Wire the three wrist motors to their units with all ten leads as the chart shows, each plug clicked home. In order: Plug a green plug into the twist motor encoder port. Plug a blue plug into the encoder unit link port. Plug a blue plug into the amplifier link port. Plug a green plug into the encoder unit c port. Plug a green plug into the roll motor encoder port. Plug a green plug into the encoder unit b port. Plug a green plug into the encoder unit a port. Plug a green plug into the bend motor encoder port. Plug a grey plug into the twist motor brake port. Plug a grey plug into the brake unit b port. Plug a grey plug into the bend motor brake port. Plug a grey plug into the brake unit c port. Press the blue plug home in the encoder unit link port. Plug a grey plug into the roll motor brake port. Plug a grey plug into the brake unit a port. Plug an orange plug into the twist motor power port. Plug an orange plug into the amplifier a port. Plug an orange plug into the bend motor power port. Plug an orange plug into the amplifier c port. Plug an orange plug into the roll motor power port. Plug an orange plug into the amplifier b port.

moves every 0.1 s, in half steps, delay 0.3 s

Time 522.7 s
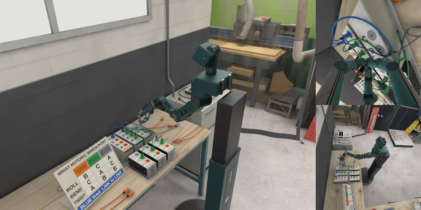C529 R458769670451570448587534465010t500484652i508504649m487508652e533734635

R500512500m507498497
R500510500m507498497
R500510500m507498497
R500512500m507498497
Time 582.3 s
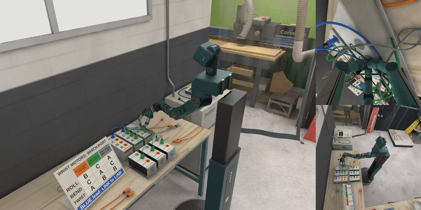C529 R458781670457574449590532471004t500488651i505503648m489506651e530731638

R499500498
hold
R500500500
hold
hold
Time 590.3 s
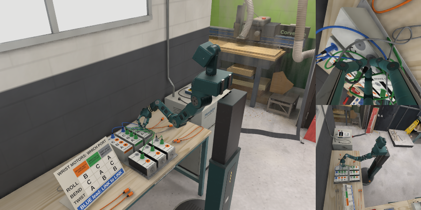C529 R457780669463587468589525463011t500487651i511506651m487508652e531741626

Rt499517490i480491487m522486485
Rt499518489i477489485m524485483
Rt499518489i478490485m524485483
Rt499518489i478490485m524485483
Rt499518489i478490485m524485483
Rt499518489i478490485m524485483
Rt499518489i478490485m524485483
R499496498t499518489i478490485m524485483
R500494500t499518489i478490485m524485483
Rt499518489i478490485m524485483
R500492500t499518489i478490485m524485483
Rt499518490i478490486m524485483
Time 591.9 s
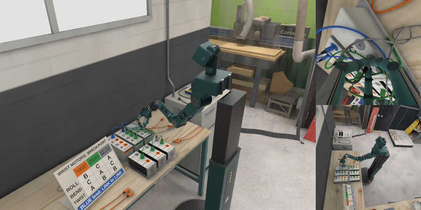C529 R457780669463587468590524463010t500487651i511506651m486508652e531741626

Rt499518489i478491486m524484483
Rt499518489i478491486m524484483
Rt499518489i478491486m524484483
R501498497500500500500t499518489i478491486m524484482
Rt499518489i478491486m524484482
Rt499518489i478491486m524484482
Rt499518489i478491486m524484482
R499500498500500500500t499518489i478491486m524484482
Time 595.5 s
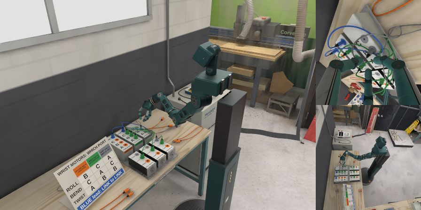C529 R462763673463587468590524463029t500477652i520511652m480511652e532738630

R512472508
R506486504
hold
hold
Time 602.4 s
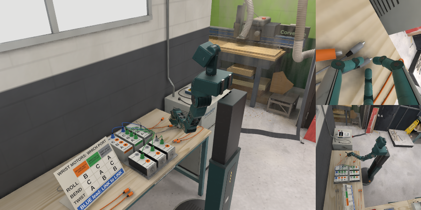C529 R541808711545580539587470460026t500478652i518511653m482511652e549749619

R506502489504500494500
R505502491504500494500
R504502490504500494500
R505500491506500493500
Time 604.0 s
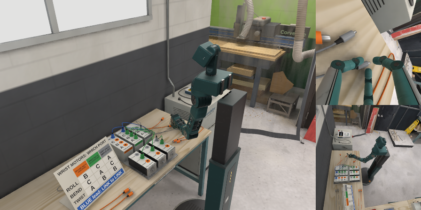C529 R546807704557566549582463456026t500478652i518511653m482511652e551754607

hold
hold
R497498499502510499500
R495498498503520501500
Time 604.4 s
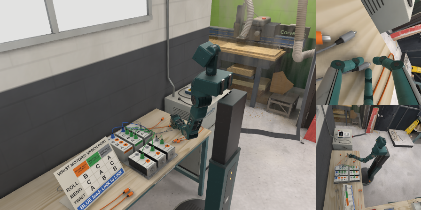C529 R546808705557566549581462456026t500478652i518511653m482511652e551754608

R491498499503526503500
R492498501503526503500
R494500500503526501500
R495500498503526501500
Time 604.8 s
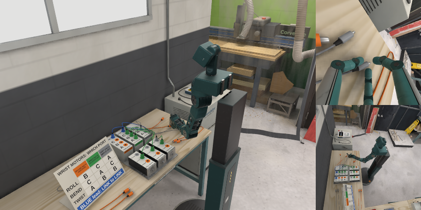C529 R545807704560565545578463450026t500478652i518511653m482511652e549754609

R495498498501524502500
R493498499501524502500
R493498499503526503500
R493500499503524503500
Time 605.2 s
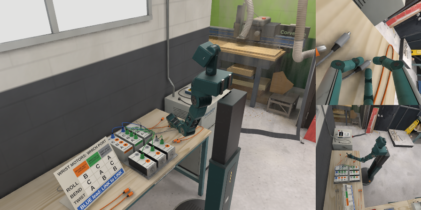C529 R544807704567566535567465435026t500478652i518511653m482511652e545751614

R496500500501514502500
hold
hold
hold
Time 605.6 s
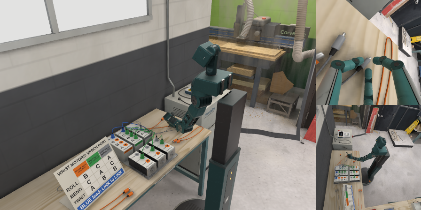C529 R543807703571566523555468423026t500478652i518511653m482511652e541748619

Rt500501500i498499499m501500500
R500502500500502500500t500505498i494496497m505497498
R501504502t500502500i498499500m501499500
Rt500502499i497498499m503498499
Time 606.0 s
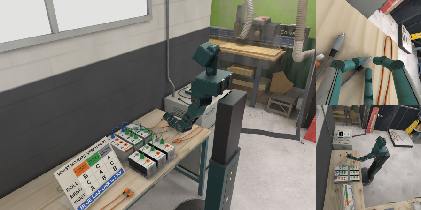C529 R543807703571567521554468422026t500478652i518511653m482511652e541747620

R503502501t500505498i493496497m507496497
R502502499t500501500i499500500m501500500
R500502500500502500500t500503500i497498499m503498499
Rt500497502i505503503m496502503
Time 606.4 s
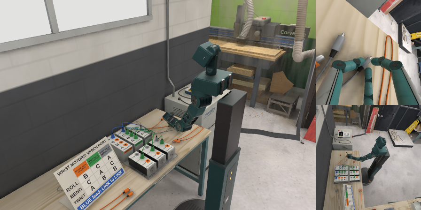C529 R543808704572567521553468422020t500481652i515509652m484509652e541747621

hold
hold
Rm498501500
hold
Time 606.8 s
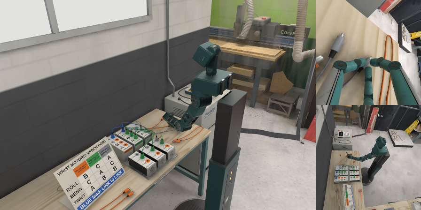C529 R543808704572567520552468421013t500484651i512507651m487507651e540746622

R500502500
R500504500
hold
R500502500
R500502500
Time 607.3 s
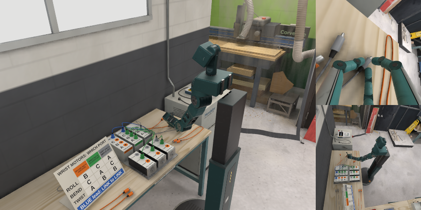C529 R543808704572567520552468421020t500482652i516509653m484509652e540746622

R500502500
R500502500
R498502501
R497502499
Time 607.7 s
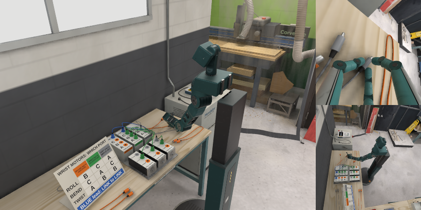C529 R543809704572567520552468421020t500482652i516509653m484509652e540746622

R499502498
hold
R500502500
R500504500
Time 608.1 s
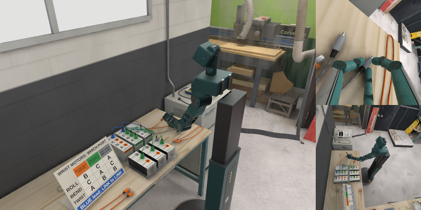C529 R543809704572567520552468421020t500482652i516509653m484509652e540746622

R499504498500498500500
R500500500500500500500
Rm499501501
hold
hold
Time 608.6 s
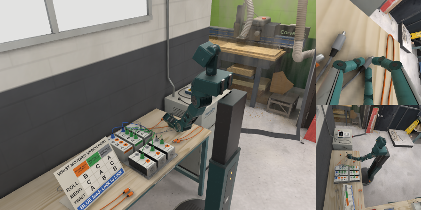C529 R543809703572567521553468422020t500482652i516509653m485509652e540746622

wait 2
R500502500
R500504500m499501501
R500504500500498500500
hold
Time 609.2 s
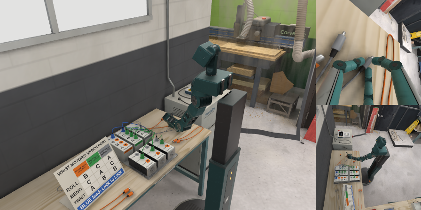C529 R543809704572567520552468421020t500481652i516509653m484509652e540746622

hold
Rm498501501
Rt500501500i498499499m500500501
Rt500504498i494496497m505497498
Rt500508497i490494495m509495496
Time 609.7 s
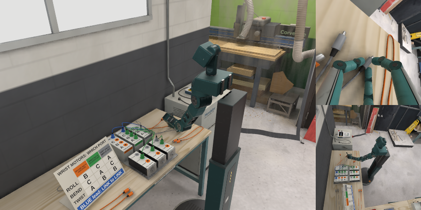C529 R543809704572567521553467422019t500482652i516509653m485509652e540746622

R502504499t500509496i489494494m511494494
Rt500505498i496498498m506497497
Rt500504499i501500501m504497498
Rt500505498i501500501m506497497
R500502500t500506498i499499500m507496497
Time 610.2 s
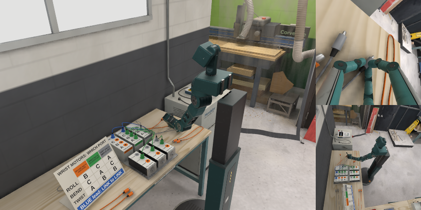C529 R543810704572567521553467422009t500484651i506504648m487507651e540746622

Rt500507497i497498499m508495496
Rt500508497i496498498m509495495
hold
Rt500507497i497498498
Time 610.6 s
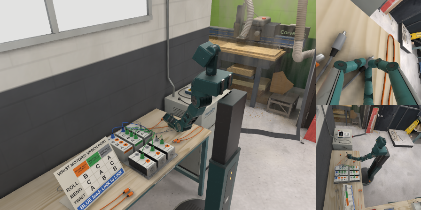C529 R543810704572567521553468422009t500484652i507504649m487508651e540746622

Rm508495496
hold
Rt500506497i498499499m507496496
R500500500
R500494500
R501488502t500505498i500500499m506496497
R501484502t500504498i501501501m505497498
R501484502
R500484500t500502499i504502502m503498499
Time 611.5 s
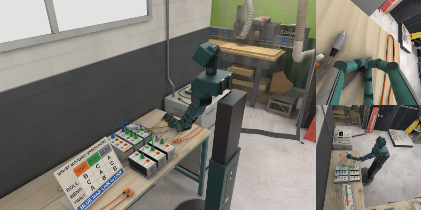C529 R543809703572567521553467422009t500484652i506503648m487508651e540746621

R500488500
hold
hold
Rt500503499i499500500
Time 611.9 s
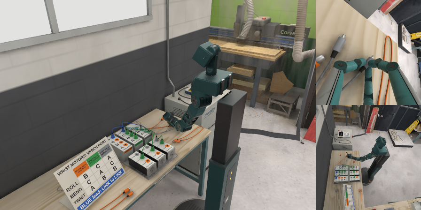C529 R543806704572567521553467422010t500484652i507504649m486508652e541747621

hold
R500496500t500504498i498499499m506497497
R500488500i498499499
R500484500t500505498
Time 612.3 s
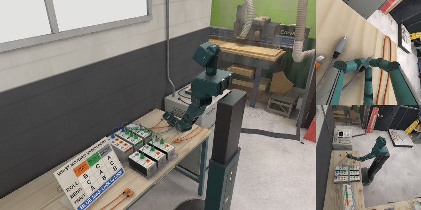C529 R543806704572567521553467422012t500484652i510506650m486508652e541747621

R500482500
R496484495498502501500
R488484492495502504500
R476482488492500508500
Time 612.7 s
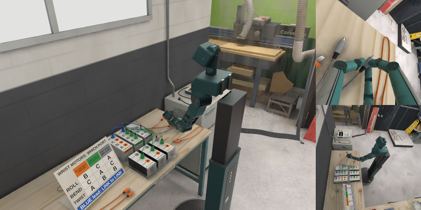C529 R543803704572567521553468422010t500484652i508505649m487508652e541747620

R466478482492500512500
R460474477488500514500
R458474476486498514500
R458472478487496516500i499499500m507496497
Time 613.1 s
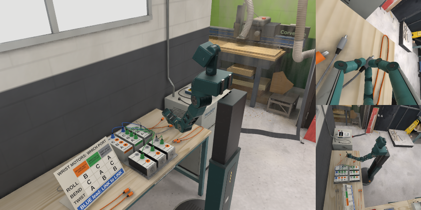C529 R539800702569570518554467423010t500484652i508504649m486508652e541747620

R460472477487496516500m506497497
R460472477487496516500m507496497
R460470477487496516500m506497497
R462470477488496518500
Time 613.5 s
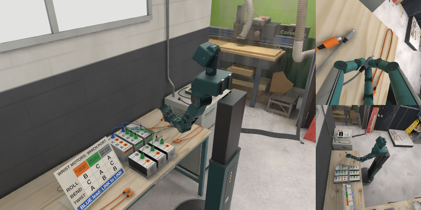C529 R530794697560579513559467427010t500484652i507504649m487508652e539747619

R462468477488494518500
R463470474487492516500m507497497
R463470474487492516500
R463472474488492518500m506497497
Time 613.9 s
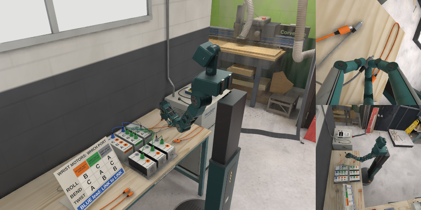C529 R522788691549587507566468432009t500484652i507504649m487508652e538747620

R463470474488492518500
R465470473488490518500
R467468473490490517500
R466468471490490517500m507497497
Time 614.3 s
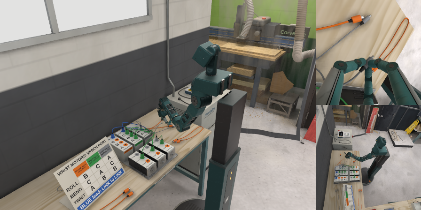C529 R513782686538592503574471439009t500484652i507504649m487508652e537746620

R465468469487490516500m506497497
R465468469487490516500t500506498i499499499m507496497
R466470471490490517500t500507497i497498498m509495496
R468472470490488517500m510495495
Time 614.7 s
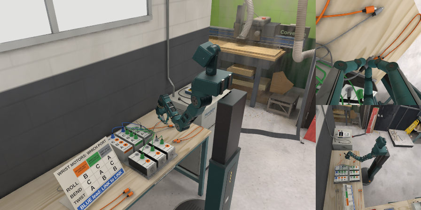C529 R506775679526597498582477447009t500484652i507504649m487508652e537746621

R469470467490488517500t500506497i499500499m508496496
R469470467490488517500t500507497i498499499m510495495
R470470469490488517500
R470470469487486516500
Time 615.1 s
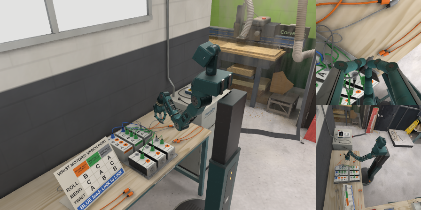C529 R498769672515599492588483456008t500484652i505503648m487508652e536745622

R469470467489486515500i499500500
R469472467490486517500
R470474465490486517500
R472474464488486518500
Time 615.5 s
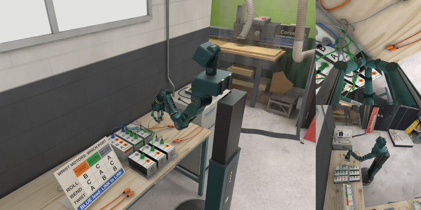C529 R492763665504599485594491466008t500484652i505503648m487508652e535744623

R471476462488486518500
R472480464487486516500
R473486461487484516500
R474490459487484516500
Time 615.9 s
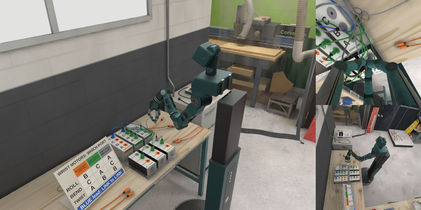C529 R485757658493597478597501476008t500484652i505503648m487507652e534743623

R475494454485484515500
R476500452485484515500
R477504451483484516500
R479504450482486514500
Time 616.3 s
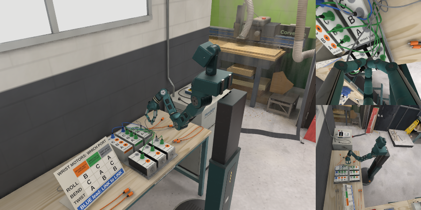C529 R479754649486594468599511487008t500484652i505503648m487507652e534744623

R481506449482486514500
R484512450482486514500
R486516452482488514500
R489520453481490512500t500508497i497498499m510494495
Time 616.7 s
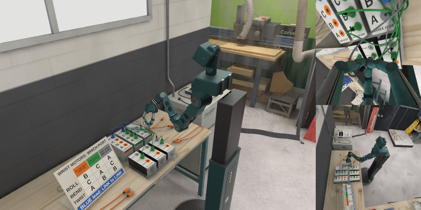C529 R474754638481587455598520496008t500484652i505503648m487507652e534745620

R492526456480492510500
R494524466484494509500
hold
R499502498498500501500t500509496m511494494
